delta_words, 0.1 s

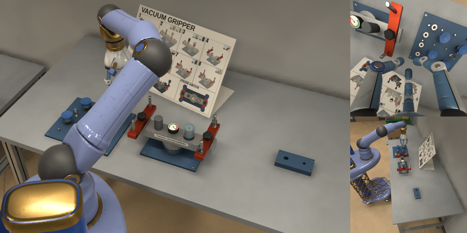R -159 950 1161, 10 99 -7, -82 12 57, 22, tips 0 -19 147, 16 10 147, -16 9 146. Base. Camera 1145, 1 68 73, 100 -1 0

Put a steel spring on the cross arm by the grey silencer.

R left 47 down 7 away 16 cw 1 tipright 1 close 1i500500500m500500500
